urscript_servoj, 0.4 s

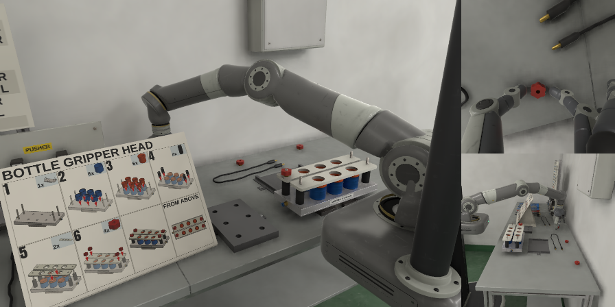R joints -11 66 24 44 -49 88 -59, 765 259 25, 0 0 -100, 47 88 0, 44, tips 0 -35 176, 30 124 157, 0 33 179, -30 125 157. Torso joints 749. Base. Camera -268 625 524, 80 -48 -36, -53 -85 -4
servoj([-0.1979, 1.1555, 0.4210, 0.7609, -0.8490, 1.5301, -1.0368])
rq_move(182)
set_thumb([0.000, -0.035, 0.176])
set_index([0.030, 0.124, 0.157])
set_middle([0.000, 0.033, 0.179])
set_ring([-0.030, 0.125, 0.157])
set_torso([0.749])
set_base([0.000, 0.000, 0.0000])

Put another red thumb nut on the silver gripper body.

servoj([-0.1980, 1.1560, 0.4210, 0.7610, -0.8488, 1.5289, -1.0365])
rq_move(201)
set_thumb([0.000, -0.030, 0.176])
set_middle([0.000, 0.026, 0.179])
set_ring([-0.030, 0.124, 0.157])
set_base([0.000, 0.000, -0.0001])
